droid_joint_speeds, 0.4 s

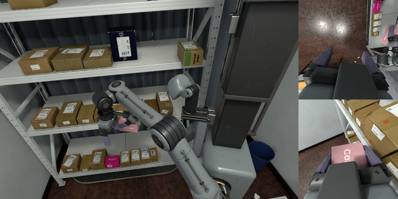R joints 26 -1 -3 118 47 -90 -47, 611 -268 967, 81 5 -59, 6 -100 0, 91. L joints 150 -13 -146 59 -83 82 133, 512 50 1202, 0 0 -100, 0 -100 0, 94. Torso joints 282. Base. Camera 182 527 1813, 21 -77 -60, -97 -23 -5

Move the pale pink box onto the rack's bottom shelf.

[-0.03, -0.06, 0.05, 0.00, -0.06, 0.04, -0.02, 0.14, -0.04, 0.05, 0.12, 0.00, -0.08, -0.12, -0.01, 0.00, -0.091, 0.000, 0.000, 0.000]
